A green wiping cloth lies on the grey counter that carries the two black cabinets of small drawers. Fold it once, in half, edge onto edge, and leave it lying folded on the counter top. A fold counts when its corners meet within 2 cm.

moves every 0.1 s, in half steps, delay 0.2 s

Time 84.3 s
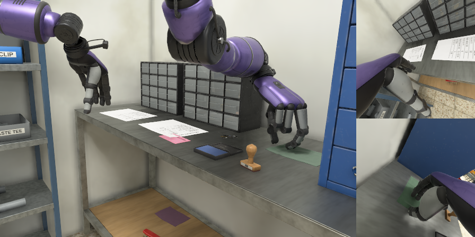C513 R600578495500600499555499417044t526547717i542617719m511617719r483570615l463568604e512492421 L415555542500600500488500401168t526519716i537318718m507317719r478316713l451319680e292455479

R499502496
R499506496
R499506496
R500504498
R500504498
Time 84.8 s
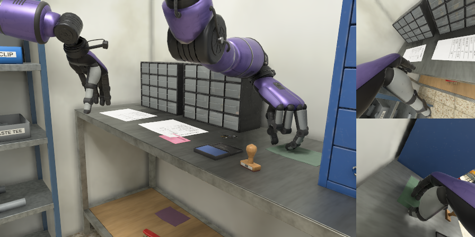C513 R600579495500600499555499417044t526547717i542617719m511617719r483570615l463568604e512492421 L415555542500600500488500401168t526519716i537318718m507317719r478316713l451319680e292455479

R499506496
hold
R499508496t500499501
R499510496
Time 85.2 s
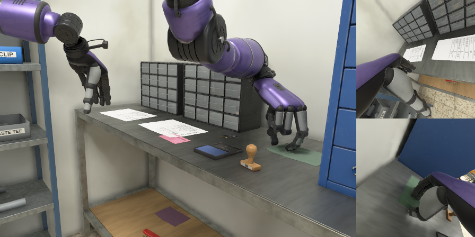C513 R600580495500600499555499417043t526547717i542617719m511617719r483570615l463568604e512492421 L415555542500600500488500401168t526519716i537318718m507317719r478316713l451319680e292455479

hold
R499510496
Rt501500500i500499500m500499500
hold
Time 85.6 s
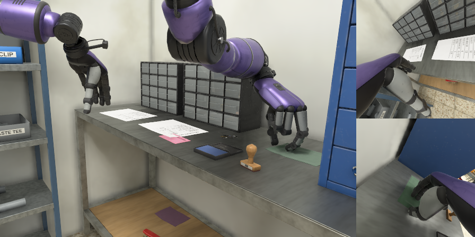C513 R600580495500600500555500417043t526548718i542617719m511617719r483570615l463568604e512492421 L415555542500600500488500401168t526519716i537318718m507317719r478316713l451319680e292455479

Rt501501500
R499508496t501505499i500498499m500498499r500500499l501500499
Rt501509498i499496499m500496499r500500495l501501495
Rt501512497i499495499m500495498
R499508494r500500495l501501496
Rt500503500m500499500r500501495l501501496
